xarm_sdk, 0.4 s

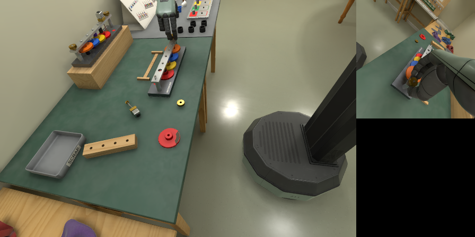R 686 -107 917, 1 0 -100, -9 100 0, 35, tips 19 29 148, 31 83 150, 8 83 150, -13 49 80. Base. Camera 448 664 1310, 24 -58 -78, -97 -20 -15
arm.set_servo_cartesian([686.4, -106.9, 917.3, -179.8, 0.4, -175.0])
arm.set_gripper_position(261)
arm.move_thumb(19.4, 28.6, 148.4)
arm.move_index(30.7, 83.2, 150.1)
arm.move_middle(8.2, 83.0, 150.2)
arm.move_ring(-13.2, 48.6, 79.7)
base.move(0.0, 0.0, 0.0)

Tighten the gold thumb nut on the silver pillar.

arm.set_servo_cartesian([686.8, -106.7, 917.2, -179.8, 0.3, -175.1])
arm.set_gripper_position(161)
arm.move_thumb(19.5, 35.3, 148.9)
arm.move_index(30.7, 74.5, 150.2)
arm.move_middle(8.2, 74.2, 150.2)
arm.move_ring(-13.2, 48.3, 79.2)
base.move(0.1, 0.0, 0.0)
